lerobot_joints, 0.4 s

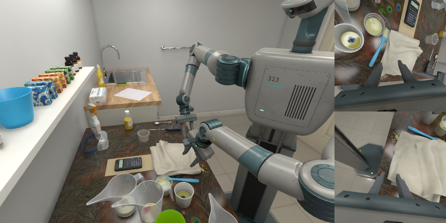R joints 83 139 -146 133 82 -29 -70, 53 -417 840, 28 38 -88, 76 -65 -3, 42. L joints 73 -14 -102 103 70 -60 96, 277 -307 918, -19 -40 -90, -35 -83 44, 57. Torso joints 796. Camera 862 -37 1508, -73 -50 -46, -56 83 0
{"right_j1.pos": 82.7, "right_j2.pos": 139.2, "right_j3.pos": -146.5, "right_j4.pos": 132.9, "right_j5.pos": 81.8, "right_j6.pos": -29.3, "right_j7.pos": -70.0, "right_grip.pos": 32, "left_j1.pos": 72.8, "left_j2.pos": -13.7, "left_j3.pos": -102.1, "left_j4.pos": 102.8, "left_j5.pos": 69.9, "left_j6.pos": -60.2, "left_j7.pos": 96.2, "left_grip.pos": 44, "t1.pos": 795.6}

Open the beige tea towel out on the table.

{"right_j1.pos": 92.6, "right_j2.pos": 146.2, "right_j3.pos": -146.7, "right_j4.pos": 131.9, "right_j5.pos": 78.6, "right_j6.pos": -40.8, "right_j7.pos": -70.5, "right_grip.pos": 32, "left_j1.pos": 73.1, "left_j2.pos": -13.8, "left_j3.pos": -102.5, "left_j4.pos": 102.4, "left_j5.pos": 70.2, "left_j6.pos": -59.6, "left_j7.pos": 96.1, "left_grip.pos": 44, "t1.pos": 796.2}
